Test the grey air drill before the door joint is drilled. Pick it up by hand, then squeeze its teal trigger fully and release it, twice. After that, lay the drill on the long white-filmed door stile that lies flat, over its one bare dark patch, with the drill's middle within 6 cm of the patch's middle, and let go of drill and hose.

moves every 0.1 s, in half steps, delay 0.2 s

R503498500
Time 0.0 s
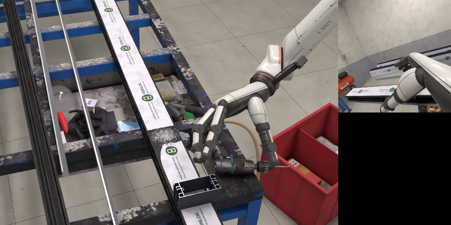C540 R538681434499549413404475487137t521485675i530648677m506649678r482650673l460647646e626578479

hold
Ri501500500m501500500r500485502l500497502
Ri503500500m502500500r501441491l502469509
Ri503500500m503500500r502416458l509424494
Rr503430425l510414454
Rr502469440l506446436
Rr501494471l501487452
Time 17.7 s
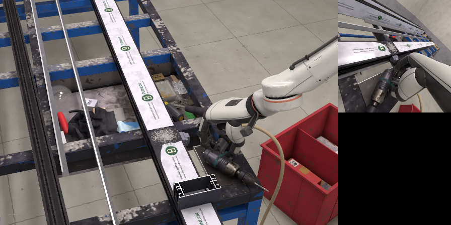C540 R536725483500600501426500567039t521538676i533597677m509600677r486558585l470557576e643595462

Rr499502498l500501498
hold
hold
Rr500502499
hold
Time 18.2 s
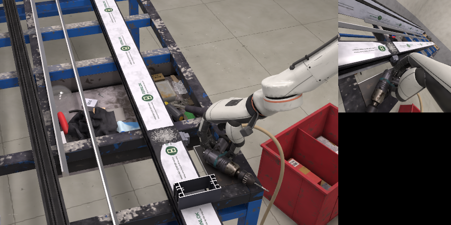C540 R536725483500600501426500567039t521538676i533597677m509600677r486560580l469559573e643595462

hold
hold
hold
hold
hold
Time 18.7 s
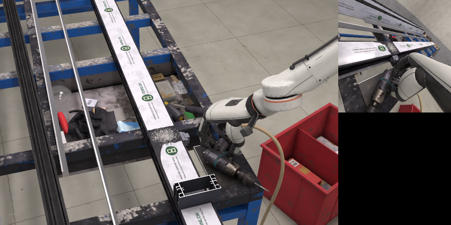C540 R536725483500600501426500567039t521538676i533597677m509600677r486561580l469559572e643595462

hold
R503494500
R503488500
R503478500
R501470498
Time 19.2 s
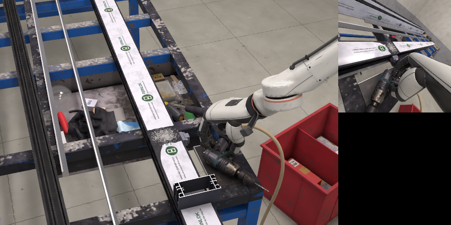C540 R536725483500600501426500567039t521538676i533597677m509599677r486561580l469559572e643595462

R500462500
R500456500
R502460501
R503470500
R502482501
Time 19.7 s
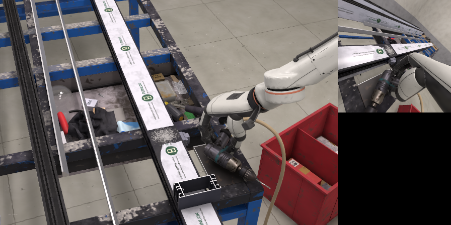C540 R536718483500600501426499567039t521537676i533596677m509599677r486561580l469559572e647593462

R500488500
R502496501
R503502500
R503514500
R503522500
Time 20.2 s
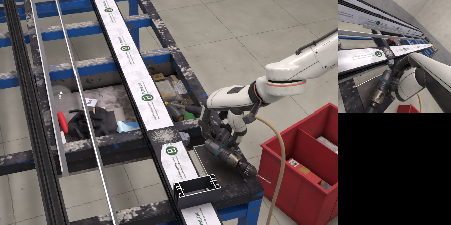C540 R536715483500600501426499567039t521537676i533596677m509599677r486561580l469559572e649592462

R503524500498500499500
R503520500
R503516500
R503510500
R503504500
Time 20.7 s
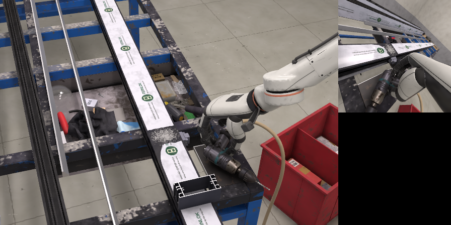C540 R536722483500600501425500567039t521537676i533596677m509599677r486561580l469559572e645594462

R503502500
R502498501498500499500
hold
R503496500
hold
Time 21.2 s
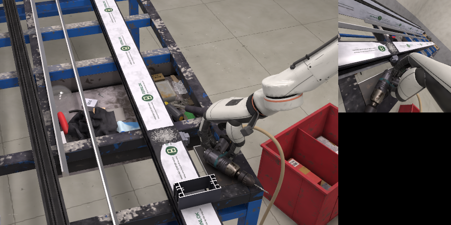C540 R536724483500600500426500567039t522537676i533596677m509598677r486561580l469559572e644594462

hold
hold
R503500500500500500500t501520495i499491498m500492498
Rt500507498i500497499m500497499
R503500500t500499500i500501500m500501500
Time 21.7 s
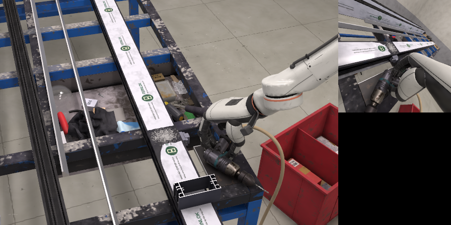C540 R536724483500600500426500567039t522537676i533596677m508598677r486561580l469559572e644594462

Rt500498500i500501500
Ri500501500m500501500
Rt500501500i500501500m500501500
Rt500497500i500505500m500505500r500499502l500499502
Rt500494500i500508500m500508500r500500505l500499504
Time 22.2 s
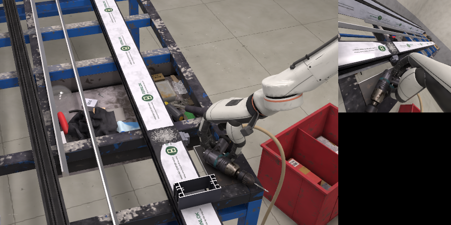C540 R536725483500600500426500567047t522532677i533599678m509601677r486561580l469559572e643595462

Rt500493500r500499506l500498504
Rt500496500i500503500m500502500r500495506l501498508
Rt500499500m500498500r500496506
Rt500501500r500498506l500501504
Rr500501505l501500503
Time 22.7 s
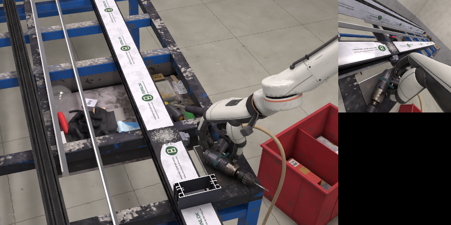C540 R536725483500600500426500567062t521525677i533607678m509609678r486559586l469557578e643595462

Rr500500503
Rr500500502l501499501
Rl500499501
hold
hold
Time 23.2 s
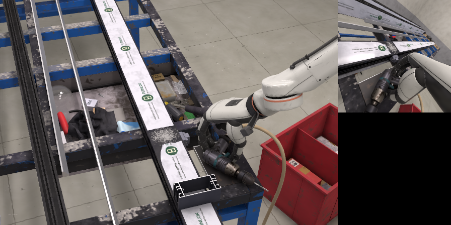C540 R536725483500600500426500567060t521526677i533607678m509607678r486557593l470556584e643595462

hold
Rt500504500i500496500m500497500l501500500
Rt500505500i500495500m500496500
Rm500496500
Rt500504500i500496500m500496500
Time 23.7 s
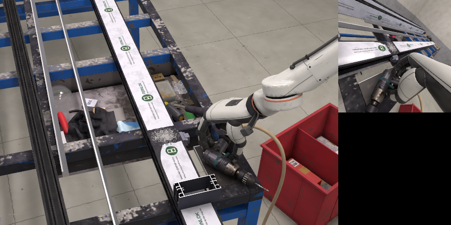C540 R536725483500600500426500567059t522527677i533606678m509606678r486557594l469555585e643595462

Rt500504500i500496500m500496500
Rt500499500i500496500m500496500
Ri500496500m500501500
Rt500508498i500498499m500497499r500500499l500500499
Rt501520496i499493498m500492497r500500496l500501497
Rt502530493i499487497m500486496l501500496
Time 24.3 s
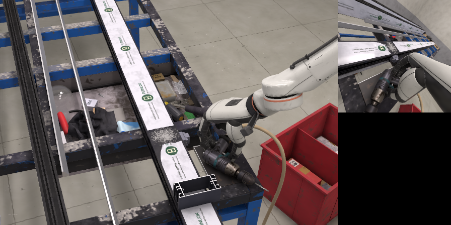C540 R536725483500600500426500567049t521530677i533599678m509601678r486557594l470555585e643595462

Rt502528493i498486497m499486496r500500496l501501496
Ri499485497m499485496r500500496l501501496
Rt502525493m499485495r500500496
Rr500501496l500501497
Rr500501496l500501497
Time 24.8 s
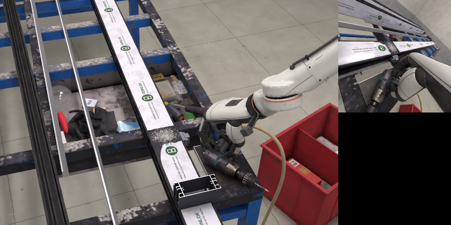C540 R536725483500600500426500567039t522538676i533596677m509599677r486557588l470557579e643595462

hold
Rr499501496l500501497
hold
hold
Rr500502498l500501498
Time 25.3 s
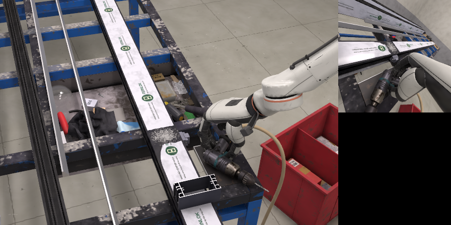C540 R536725483500600500426500567039t522537676i533596678m509599677r486558583l470558575e643595462

hold
hold
Rr499502499
hold
hold
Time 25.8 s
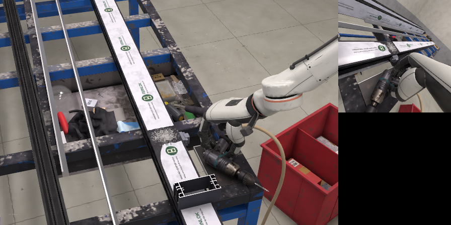C540 R536725483500600500426500567039t522537676i533596678m509599677r486560580l469560572e643595462

hold
hold
R503492500
R503488500
R501478498
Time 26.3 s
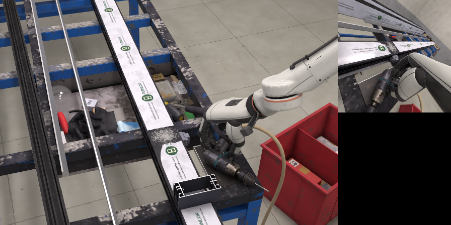C540 R536725483500600500426500567039t522537676i533596678m509599677r485561579l469560572e643595462

R500470500
R500462500
R502456501
R500460500
R500470500
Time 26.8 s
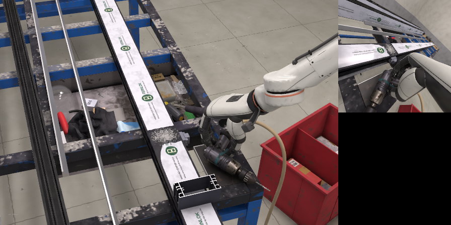C540 R536720483500600501426499567039t521536676i533594677m509597677r485561579l469560572e646593462

R503482500t503528492m499488497
hold
R503496500
R502504501
R502514501
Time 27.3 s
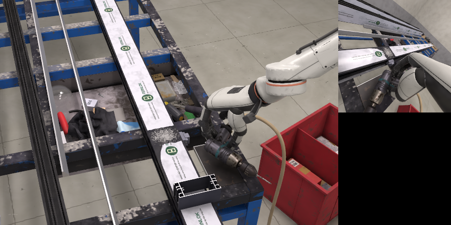C540 R536715483500600501426499567039t522536676i533594677m509597677r485561579l469560572e649592462

R503520500
R503522500
R503520500498500499500
R503518500
R503510500
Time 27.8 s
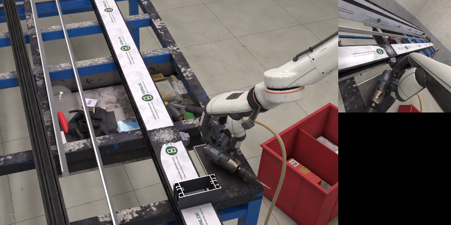C540 R536720483500600501426500567039t522536676i533594677m509597677r485561579l469560572e646593462

R503504500
R503502500
hold
hold
hold
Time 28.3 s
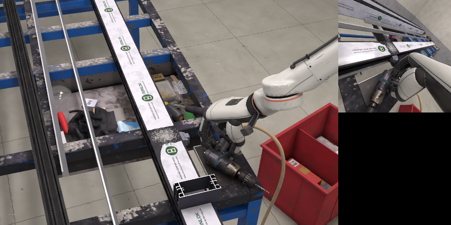C540 R536724483500600500426500567039t522536676i533595677m509598677r485561579l469560572e644594462

hold
Rt502526493i499489497
R503500500500500500500t501513497i499495498m500494498
Rt500499500i500501500m500500501
R503500500m500501500
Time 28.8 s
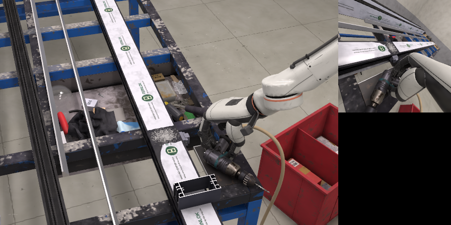C540 R536724483500600500426500567039t521536676i533595677m509598677r485561579l469560572e644594462

Rt500499500i500501500m500501500
Rt500501499i500501500m500501499
Rt500500499i500502500m500502500
Rt500495500i500509500m500508500r500499502l500499502
Rt500494500i500510500m499509500r500497509l501497507
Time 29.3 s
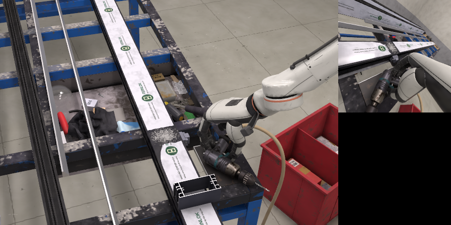C540 R536725483500600500426500567048t521531677i533598678m509601678r485561579l469560572e643595462

Ri500506500m500505500r500498507l501498505
Rt500499500m500499500r501496506l501498508
Ri500499500r501497505l501499506
Rl501499505
Rr500500503
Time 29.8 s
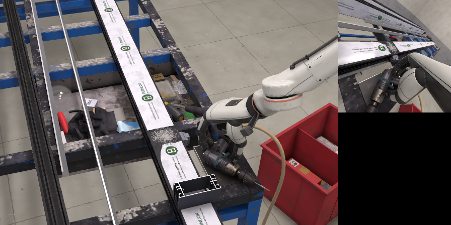C540 R536725483500600500426500567062t521525676i533607678m509609678r486558587l469557579e643595462

Rr500501502l500499501
hold
Rr499501502
Rl501500501
hold
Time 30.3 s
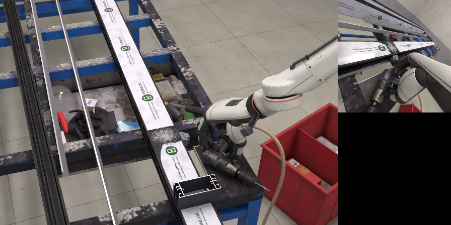C540 R536725483500600500426500567060t521526676i533607678m509607678r487556592l469555584e643595462

hold
hold
hold
hold
R508502509500492500500
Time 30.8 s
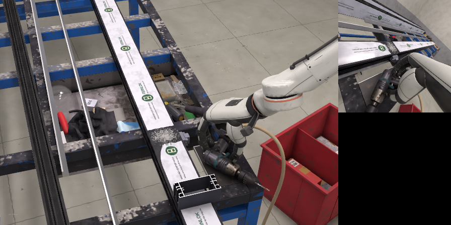C540 R536725483500600500426500567060t521526676i533607678m509607678r486557594l470555585e643595462

R515504516500484500500
R512502524500478500500
R503500525499476502500
R501498516499486502500
R501498506
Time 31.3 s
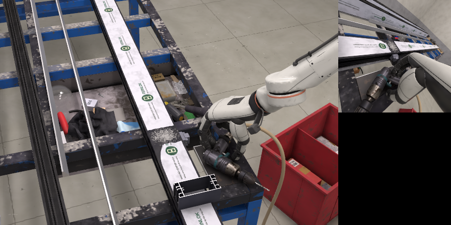C540 R538726486501600501419500558060t521526676i533607678m509607678r486557594l470555585e645594464

hold
Rt500503500i500498500m500497500
R503498500t500505500i500496500m500495500
Ri500496500m500495500
Rt500504500i500496500m500495500
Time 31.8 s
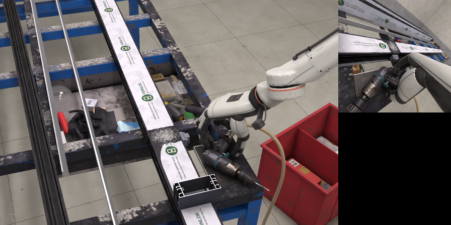C540 R537726488500600500415500553059t521526677i533606678m509606678r486557594l470555585e645594466

Rt500504500i500496500m500495500
Rt500504500i500496500m500495500
Rt500504500i500496500m500495500
Rt500504500i500496500m500499500
Rt500504500i500496500
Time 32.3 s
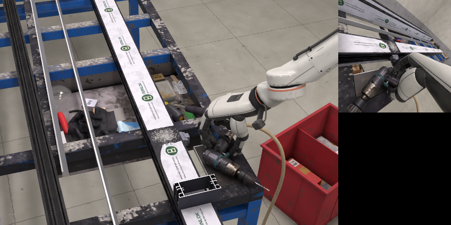C540 R537726488500600500415500553045t521533677i533599678m509598678r486557594l470555585e646594466

Rt500504500i500496500
Rt500504500i500496500
Rt500504500i500496500
Rt500504500i500496500
Rt500504500i500501500
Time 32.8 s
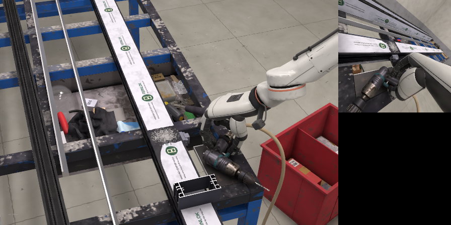C540 R537726488500600500415500553036t521539677i533593678m509597678r486557594l470555585e646594466

Rt500504500
Rt500504500
Rt500504500
Rt500504500
Rt500504499i500497500m500496499l500500499
Rt501511496i499493498m500492497r500501496l500501497
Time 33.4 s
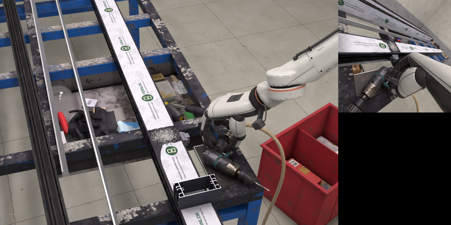C540 R537726488500600500415500553029t522546677i534594678m509598678r486557594l470555585e646594466

Rt501519493i499490497m499489496r500500496l501500496
Rt502521493i499489497m499489496r500500496l501501496
Rt503524492i499489497m499489497r500500496l501501496
Rt503526490i498488496m499488496r500501496
Rt503527490i498487496r500501496l501501497
Rt503527490i498486496m499488496r500501496l500501497
